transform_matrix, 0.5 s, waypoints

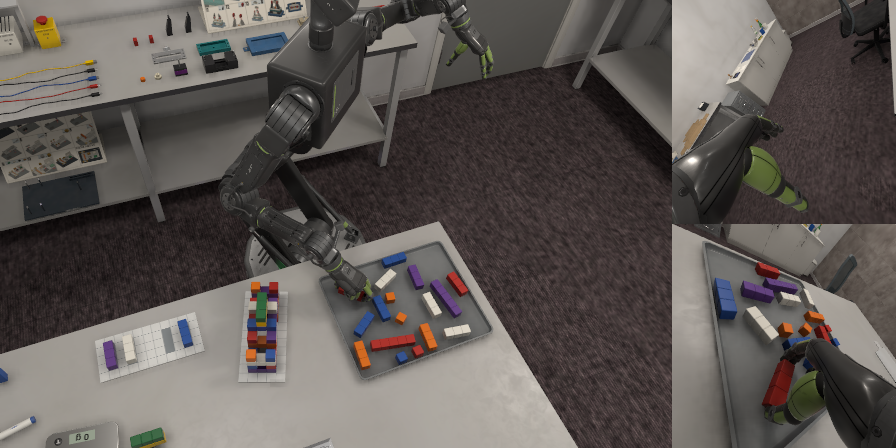R 314 -350 22, 0 0 -100, 100 3 0, 69, tips 15 5 125, 24 89 125, 7 89 125, -10 40 63, -21 39 57. L 367 345 367, 0 0 -100, -100 0 0, 96, tips 15 12 123, 21 -106 124, 4 -106 125, -13 -107 122, -28 -104 102. Base. Camera 542 -1142 1469, -21 55 -81, 90 42 6
right matrix: -0.033 0.999 0.001 0.314 0.999 0.033 0.004 -0.350 0.004 0.001 -1.000 0.022; gripper: 0.069; thumb: 0.015 0.005 0.125; index: 0.024 0.089 0.125; middle: 0.007 0.089 0.125; ring: -0.010 0.040 0.063; little: -0.021 0.039 0.057
left matrix: 0.000 -1.000 -0.001 0.367 -1.000 0.000 -0.002 0.345 0.002 0.001 -1.000 0.367; gripper: 0.096; thumb: 0.015 0.012 0.123; index: 0.021 -0.106 0.124; middle: 0.004 -0.106 0.125; ring: -0.013 -0.107 0.122; little: -0.028 -0.104 0.102
base: 0.000 0.000 0.000

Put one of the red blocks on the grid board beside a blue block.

right matrix: -0.033 0.999 0.001 0.312 0.999 0.033 0.004 -0.352 0.004 0.001 -1.000 0.056; gripper: 0.054; thumb: 0.017 0.036 0.121; index: 0.023 0.072 0.124; middle: 0.006 0.072 0.123; ring: -0.010 0.040 0.059; little: -0.021 0.040 0.053
left matrix: 0.000 -1.000 -0.001 0.368 -1.000 0.000 -0.001 0.345 0.001 0.001 -1.000 0.367
